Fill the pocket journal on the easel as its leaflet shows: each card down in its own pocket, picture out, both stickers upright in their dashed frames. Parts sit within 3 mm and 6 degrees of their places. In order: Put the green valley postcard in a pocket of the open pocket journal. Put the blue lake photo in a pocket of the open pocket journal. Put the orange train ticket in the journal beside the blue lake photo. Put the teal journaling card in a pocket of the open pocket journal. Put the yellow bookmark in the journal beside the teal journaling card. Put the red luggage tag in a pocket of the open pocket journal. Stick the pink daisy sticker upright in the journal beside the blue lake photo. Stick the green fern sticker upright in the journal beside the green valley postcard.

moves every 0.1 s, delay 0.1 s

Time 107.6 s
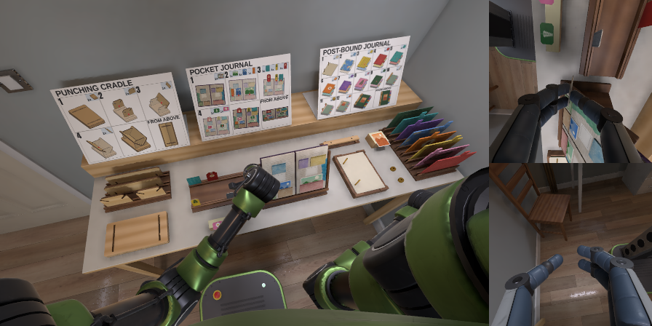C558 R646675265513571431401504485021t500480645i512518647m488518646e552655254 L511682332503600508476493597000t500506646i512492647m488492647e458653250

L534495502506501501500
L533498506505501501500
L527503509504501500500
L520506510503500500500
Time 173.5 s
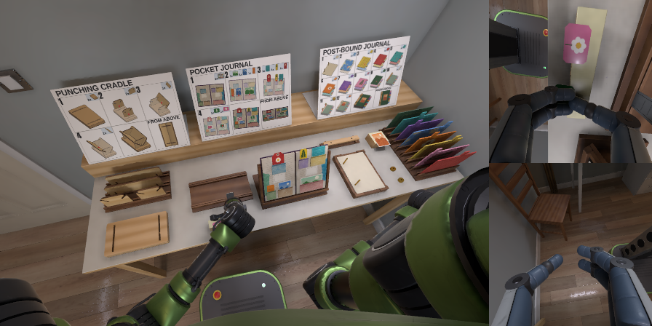C558 R646675266513571431401504485021t500480645i512518647m488518646e552655254 L491710315500600500476500597000t500506628i512497630m488497630e440655231

hold
L499500501
hold
hold
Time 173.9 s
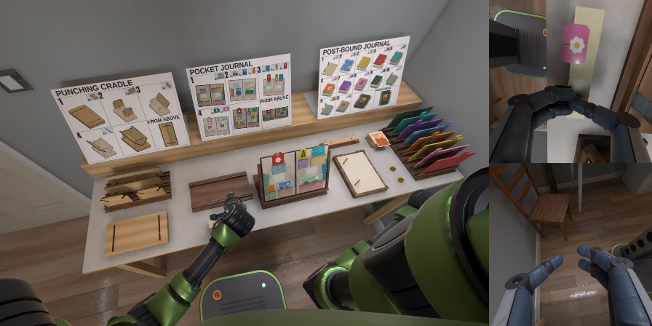C558 R646675266513571431401504485021t500480645i512518647m488518646e552655254 L490710315500600500476500597000t500506628i512497630m488497630e440655231

hold
R515495505501494495500
R530491511502489490500
R539487517503484486500
R539484521504482484500
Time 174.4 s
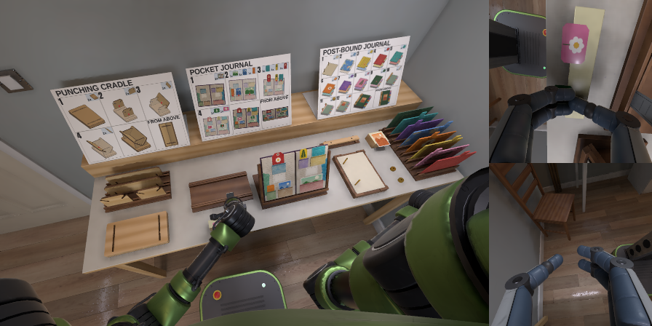C558 R654673269525570433404512476021t500480645i512519647m488518646e553655255 L490710315500600500476500597000t500506628i512497630m488497630e440655231

R536482524504481483500
R533481527504481483500
R531480528503482483500
R529478529503482483500
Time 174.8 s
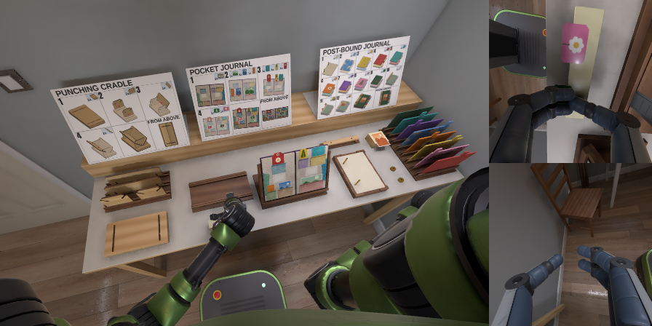C558 R666668277550566444414530458021t500480645i512519647m488518646e552655255 L490710315500600500476500597000t500506628i512497630m488497630e440655231

R526476530503481483500
R523474532504481484500
R520472533504481484500
R517471534504481484500
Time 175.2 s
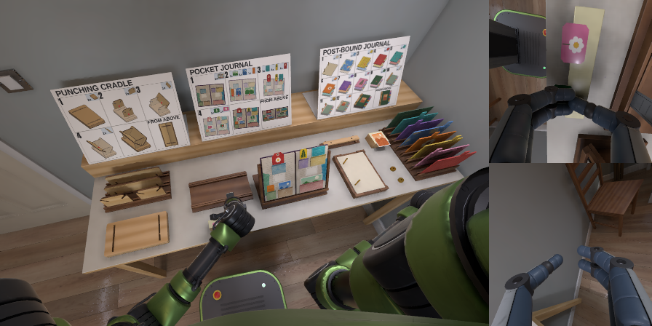C558 R675659288572556459431546443021t500480645i512519647m488518646e553655255 L490710315500600500476500597000t500506628i512497630m488497630e440655231

R514470534504481483500
R510470534504481483500
R507469535504482483500
R504469535504482483500
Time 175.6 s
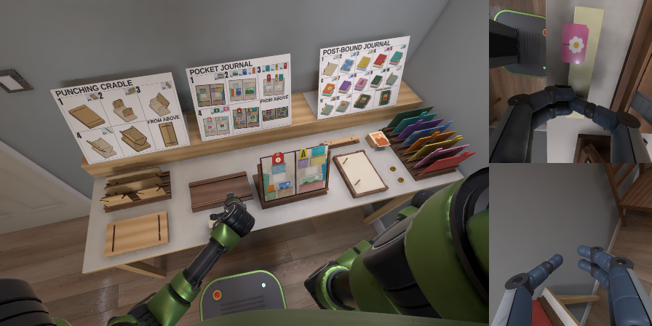C558 R679651299586545475451558434021t500480645i512519647m488518646e552655255 L490710315500600500476500597000t500506628i512497630m488497630e440655231

R500468535503482484500
R497469534503482484500
R495473527503485487500
R495480519502489490500
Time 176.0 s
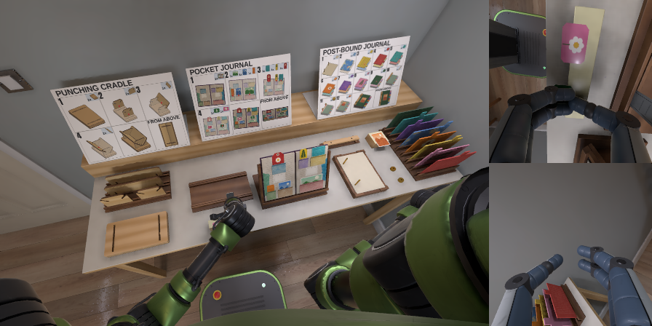C558 R680639312596527497479567429021t500480645i512519647m488518646e552655255 L490710315500600500476500597000t500506628i512497630m488497630e440655231

R495485512502492493500
R495488510501493494500
R496488508502494494500
R496489509501494494500
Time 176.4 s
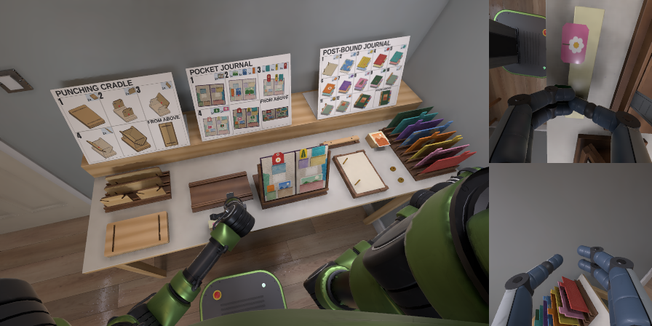C558 R679635316598520504489569429021t500480645i512519647m488518646e552655255 L490710315500600500476500597000t500506628i512497630m488497630e440655231

R493485514501491493500
R489478522502487489500
R484471527503484486500
R481469528503482485500
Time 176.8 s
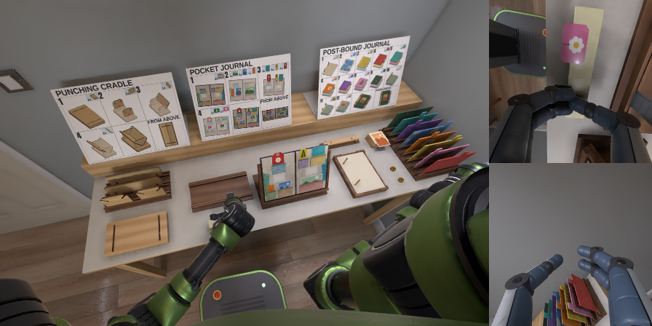C558 R677630322598511515503571430021t500480645i512519647m488518646e552655255 L490710315500600500476500597000t500506628i512497630m488497630e440655231

R478478521499484484500
R476492512494487484500
R474505506490489484500
R473511504488490484500
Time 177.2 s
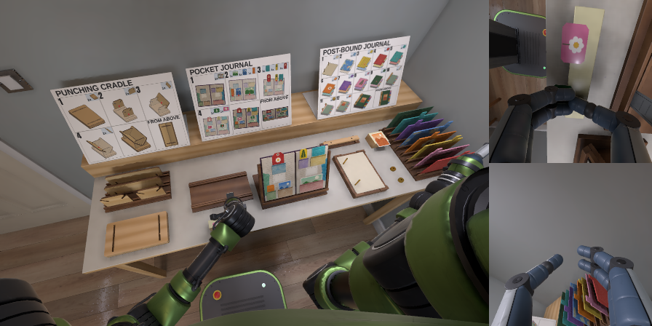C558 R670624329595495532527567431021t500480645i512519647m488518646e550655253 L490710315500600500476500597000t500506628i512497630m488497630e440655231

R472512506487490484500
R470512508487490484500
R468512510487489484500
R466512510487489485500
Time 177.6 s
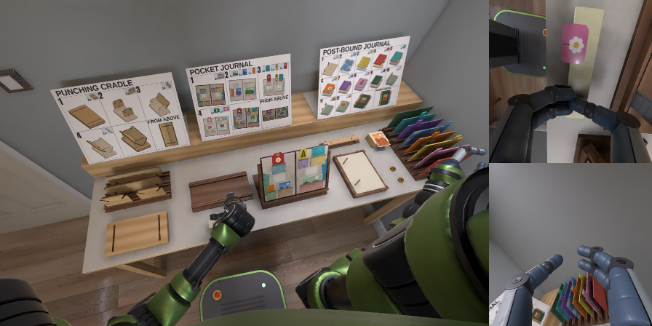C558 R660627332589483543546550426021t500480645i512519647m488518646e545655250 L490710315500600500476500597000t500506628i512497630m488497630e440655231

R465512510487488485500
R464512510488488485500
R463512510489487485500
R462513511489487486500
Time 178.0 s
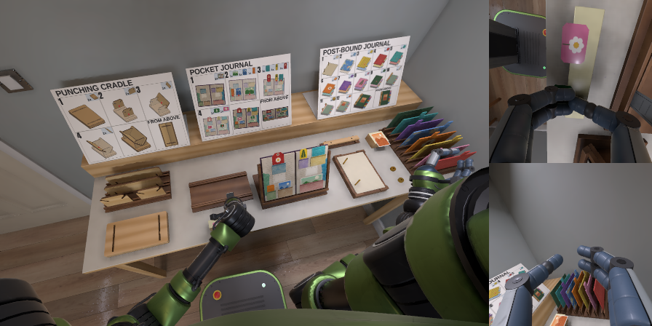C558 R647632337577475559564528428021t500480645i512519647m488518646e541655248 L490710315500600500476500597000t500506628i512497630m488497630e440655231

R459514512489486486500
R456514512489485485500
R454515511489484484500
R452516511489483485500
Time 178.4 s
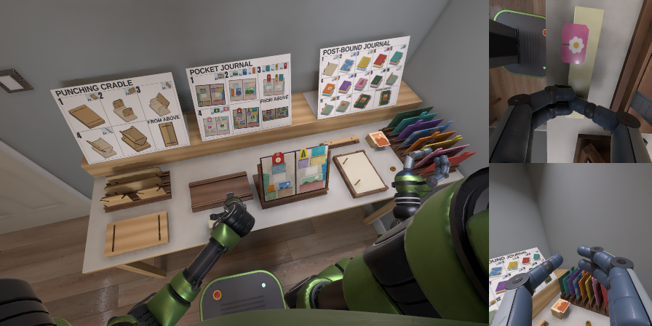C558 R633637341562472573578507437021t500480645i512519647m488518646e537654246 L490710315500600500476500597000t500506628i512497630m488497630e440655231

R451516510490483485500
R451515509490483485500
R450516507491483486500
R451516507491482486500
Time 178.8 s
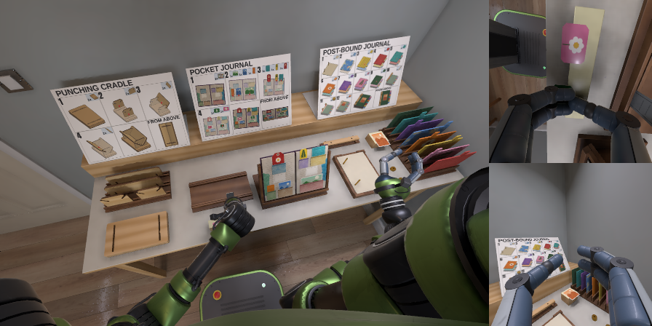C558 R619641344545472585586489451021t500480645i512519647m488518646e535653244 L490710315500600500476500597000t500506628i512497630m488497630e440655231

R451517506492482487500
R450517505493482487500
R450517502493482487500
R450516500493481487500
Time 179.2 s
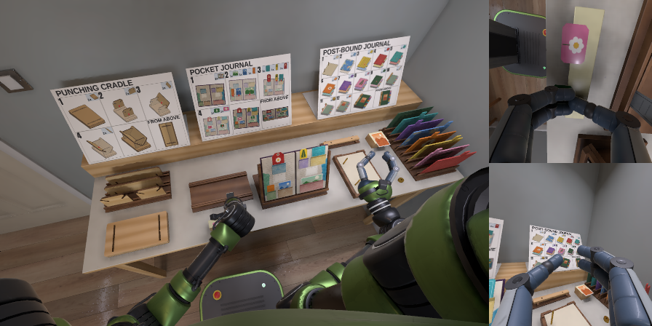C558 R600648347520475595592470473021t500480645i512519647m488518646e533653242 L491710315500600500476500597000t500506628i512497630m488497630e440655231

R450516499493480487500
R450517499494479487500
R450518498494479488500
R451518496495479489500
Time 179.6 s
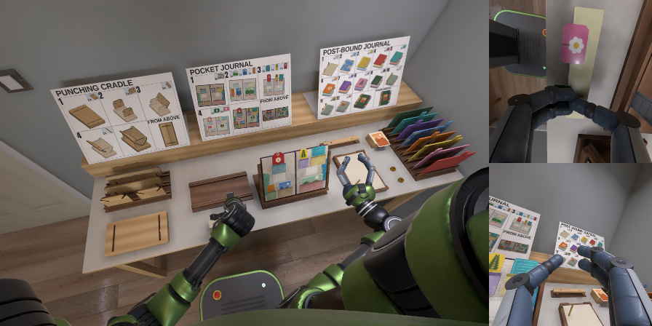C558 R583654347495481598590456496021t500480645i512519647m488518646e533653240 L491710315500600500476500597000t500506628i512497630m488497630e440655231

R451518493495479489500
R451518491495479489500t500498500i500502500m500503500
R451519489495478490500t500497500i500503500
R452520489495478491500t500498500
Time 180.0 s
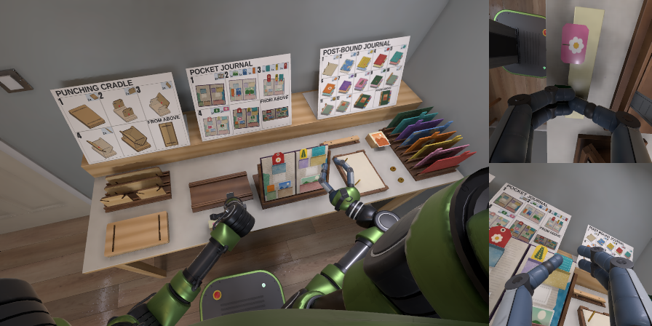C558 R569659345474488596583447516023t500479645i512519647m488520646e533652238 L491710315500600500476500597000t500506628i512497630m488497630e440655231

R452521488495478491500t500496500i500505500m500504500
R451521487495478491500t500498500i500502500m500502500
R451522485494477492500t500494500i500506500m500506500
R452523484494477493500t500498500i500502500m500502500
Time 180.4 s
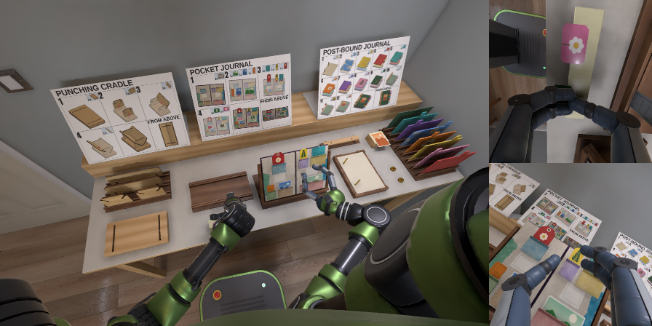C558 R552667341451497587571441538031t500475645i512523647m488523646e535652235 L491710315500600500476500597000t500506628i512497630m488497630e440655231

R453525482494478493500t500494500i500507500m500507500
R454528481494479494500t500498500i500502500m500502500
R454530479493479494500t500493500i500507500m500507500
R454531477492479495500t500498500i500502500m500502500
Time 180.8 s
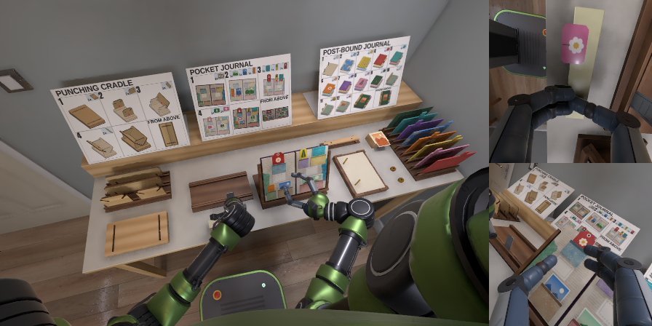C558 R536676336431507572555439558041t500470645i512528647m488528646e538652233 L491710315500600500476500597000t500506628i512497630m488497630e440655231

R455531476491480495500t500493500i500507500m500507500
R457532476491482495500t500498500i500502500m500502500
R460533475491484495500t500493500i500507500m500507500
R463534473490485495500
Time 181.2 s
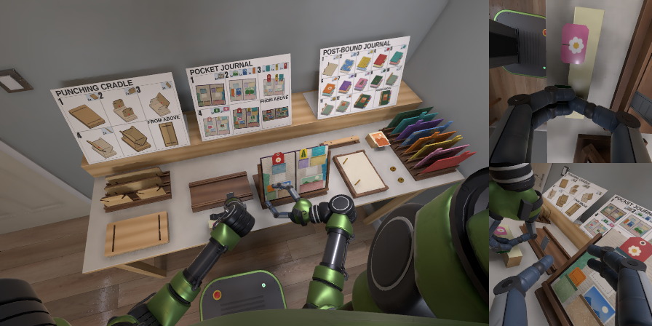C558 R521686328418517554537443573051t500465645i512534647m488533646e543652231 L491710315500600500476500597000t500506628i512497630m488497630e440655231

R473527477492489496500
R484517485495493497500
hold
hold
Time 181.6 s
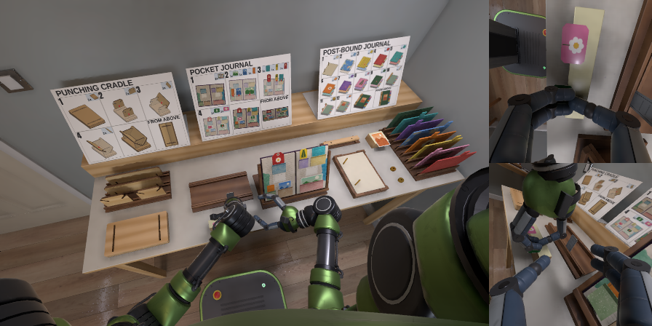C558 R513695321413524543526448581061t500460645i512538647m488538646e545652230 L491710315500600500476500597000t500506628i512497630m488497630e440655231

hold
hold
R497502497500499500500i500501500m500501500
R494506495499499500500t500499500i500502500m500502500
R490510492498497499500
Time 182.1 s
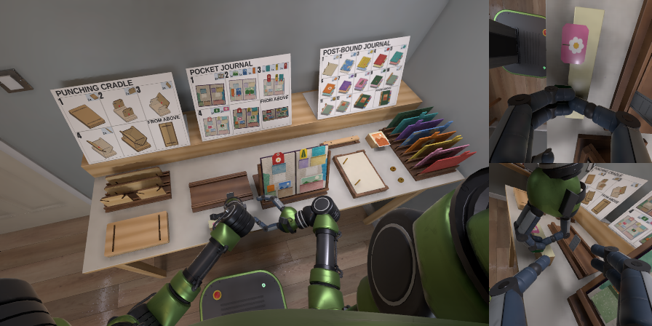C558 R512695321413525542525448582061t500460645i512539647m488538646e545652230 L491710315500600500476500597000t500506628i512497630m488497630e440655231

R487512489497496498500t500498500i500502500m500502500
R484514488496496498500
R482515487496496498500
R480514488
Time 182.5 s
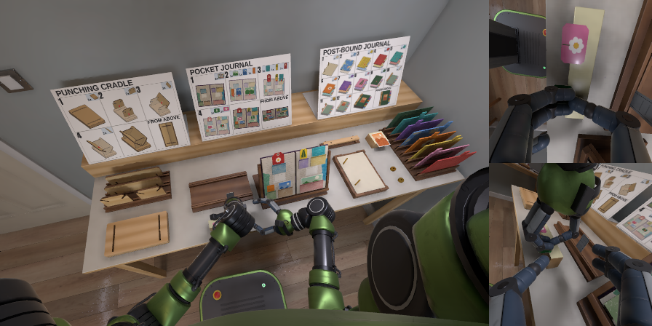C558 R507700317411528537520451585065t500459645i512541647m488540646e547652230 L491710315500600500476500597000t500506628i512497630m488497630e440655231

R478512490
R477510492
R478508494
R480506496
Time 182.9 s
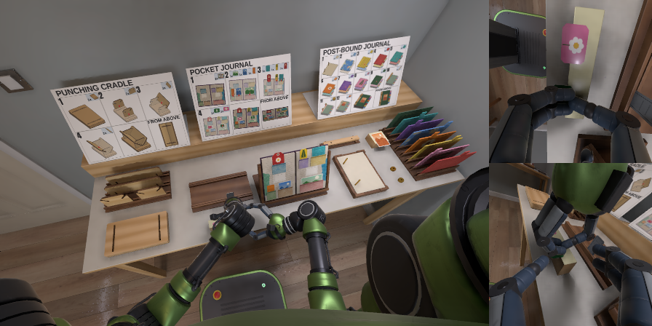C558 R501704315411529535519452586065t500458645i512541647m488540646e550652228 L491710315500600500476500597000t500506628i512497630m488497630e440655231

R484504498
R489502499
hold
hold
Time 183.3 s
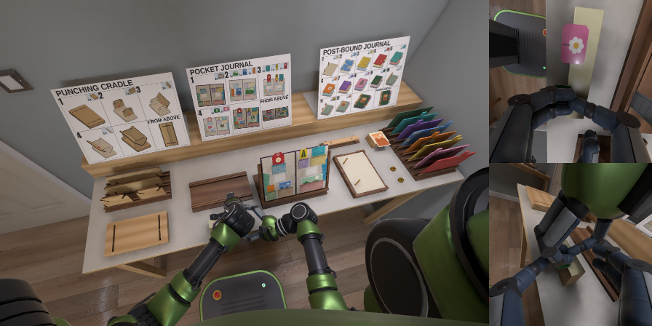C558 R496705314411529535519452586065t500458645i512541647m488540646e552652228 L491710315500600500476500597000t500506628i512497630m488497630e440655231

hold
hold
R500499501
R500499502
R500498503
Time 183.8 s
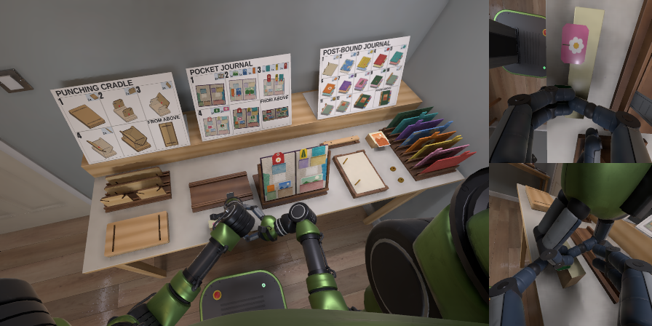C558 R496705314411529535519452586065t500458645i512541647m488540646e552652229 L491710315500600500476500597000t500506628i512497630m488497630e440655231

R500498503
R499499503 L499500501
R499499503
R499500503 L499500502
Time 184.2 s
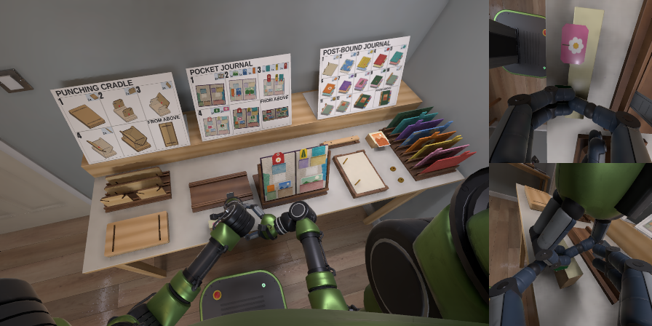C558 R496705316411529535519452586065t500458645i512541647m488540646e552652230 L490710315500600500476500597000t500506628i512497630m488497630e440655231

L500500503
R499500502 L500500503
R499499502 L500499503
R499499503 L499499503
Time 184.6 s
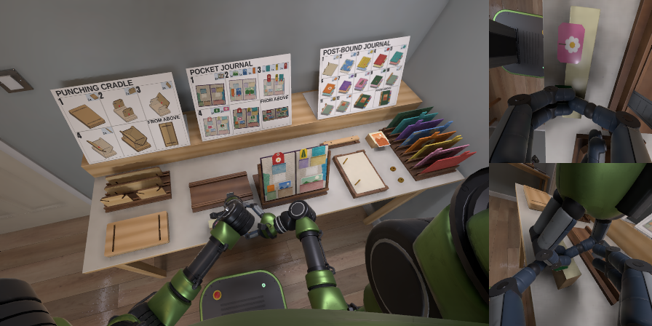C558 R495705317411529535519452586065t500458645i512541647m488540646e552652231 L490710316500600500476500597000t500506628i512497630m488497630e441655232

R499499503 L499499503
R499500503 L499499503
R499500502 L499500502
L499500501
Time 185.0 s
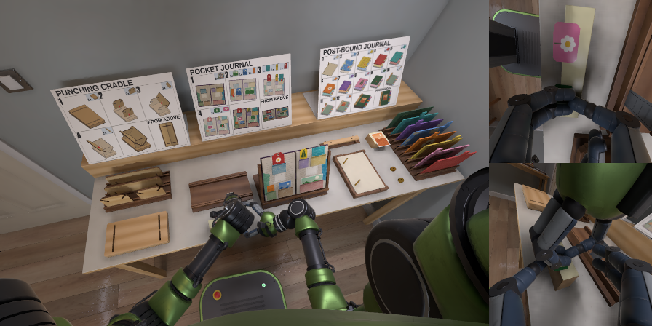C558 R495705318411529535519452586065t500458645i512541647m488540646e552653231 L490710318500600500476500597000t500507628i512497630m488497630e441655232

hold
hold
hold
R500500498 L500498499
R501500496 L499497499
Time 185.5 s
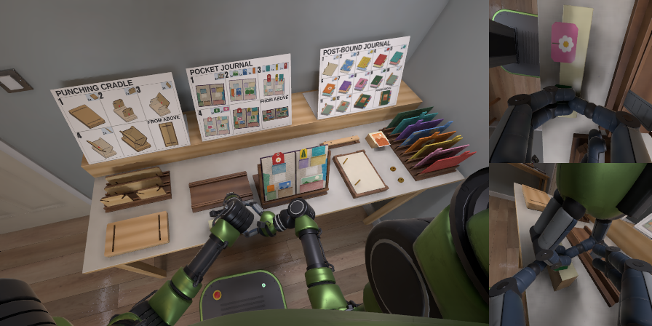C558 R495705318411529535519452586065t500458645i512541647m488540646e552653232 L490710318500600500476500597000t500507628i512497630m488497630e441655233

R503500493 L499496499
R505500492 L499496499
R507499491
R508499492 L500497499
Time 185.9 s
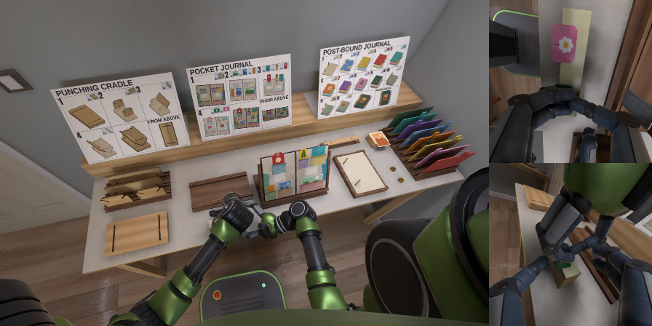C558 R496705316411529535519452586065t500458645i512541647m488540646e552652230 L490709318500600500476500597000t500507628i512497630m488497630e441655232

R510499494
R512499496
R513498498 L500499499501500500500t500500499i500499500m500499500
R514497500 L500500498t500502500i500496500m500496500
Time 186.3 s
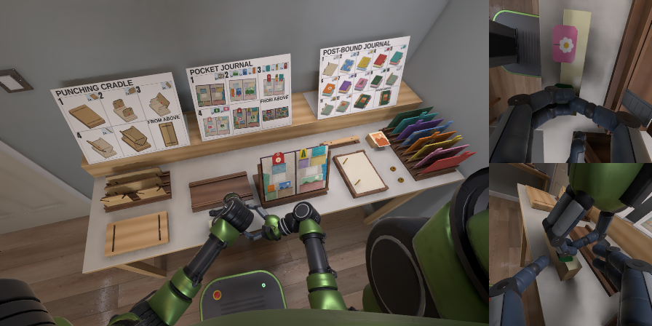C558 R500705315411529535519452586065t500458645i512541647m488540646e550652228 L490708318500600500476500597000t500507628i512497630m488497630e441655232

R514497501 L500500496503500501500t500508501i500489500m500489500
R513496502 L501500494503500501500t500504501i500494500m500494500
R512496502 L501499493504500501500t500510501i500489501m500489501
R512496503 L502499494504500501500t500504500i500495500m500495500
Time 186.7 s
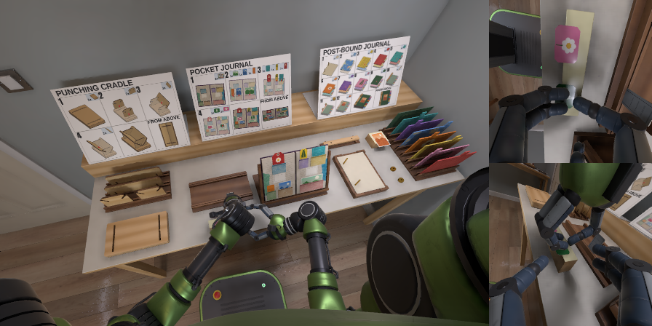C558 R505704315411529535519452586065t500458645i512541647m488540646e548652229 L490708317499600503476497597008t500513629i512488630m488488630e440655231

R510497503 L502499494t500509500i500491500m500491500
R508498502 L501500495503500501500
R505499501
hold
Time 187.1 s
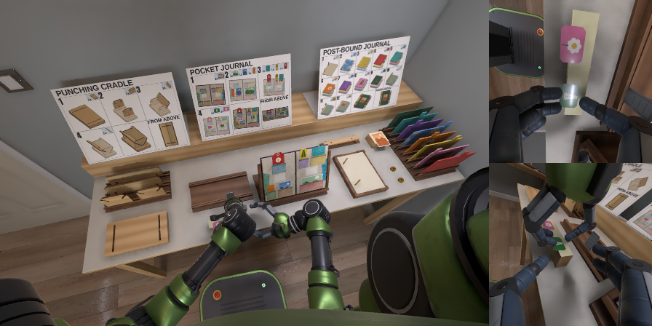C558 R508703316411529535519452586065t500458645i512541647m488540646e547652230 L490708315498600506476493597025t500522629i512480630m488480630e439655230

hold
hold
L500500499500501500500
L501501499
L501502499500502500500
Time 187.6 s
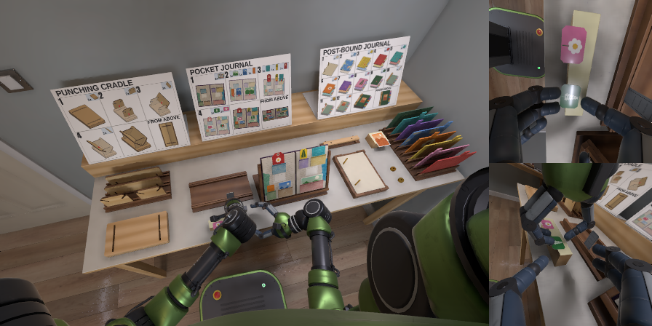C558 R508703316411529535519452586065t500458645i512541647m488540646e547652230 L490709315498600507477493597026t500522629i512479630m488479630e438655230

L501503499500503500500
L500503499
L500503499500502500500
hold
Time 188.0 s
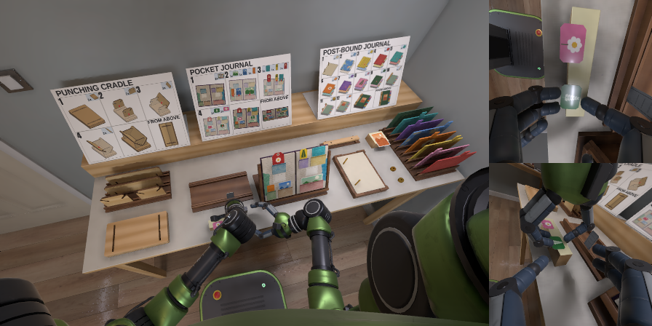C558 R508703316411529535519452586065t500458645i512541647m488540646e547652230 L491710315498600507480493598026t500522629i512479630m488479630e438655229

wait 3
L500500500t500498499i500502499m500502499
Lt500498500i500502500m500502500
Lt500498500i500501500m500501500
Lt500497499i500502500m500502500
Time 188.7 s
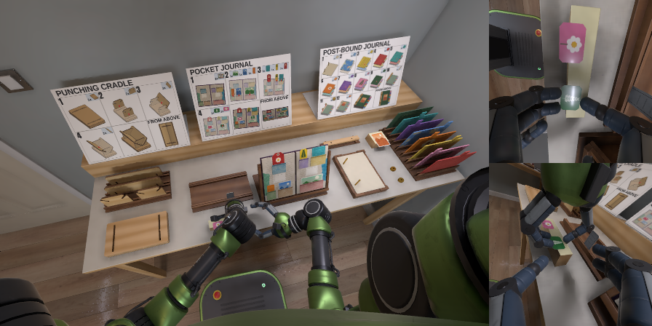C558 R508703316411529535519452586065t500458645i512541647m488540646e547652230 L491710315498600507480493598023t500521629i512481630m488481630e438655229

Lt500499500i500500501m500500501
Lt500498500i500502500m500502500
Lt500497499i500502499m500502499
Lt500499500i500501500m500501500
